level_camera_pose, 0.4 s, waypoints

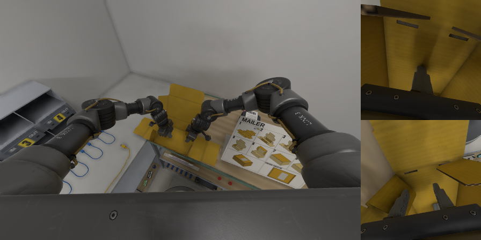R 55 696 365, -25 96 11, -40 1 -92, 55. L -70 728 388, 23 97 -10, 40 0 92, 0. Base. Head -1 54. Camera 754, 0 81 58, 100 0 0
R514674341475596511460501408055 L482682347523597490540500592000 B500500500 E500500

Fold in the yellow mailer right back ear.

R512674344476597511460500408055 L482684347523597491539500592000
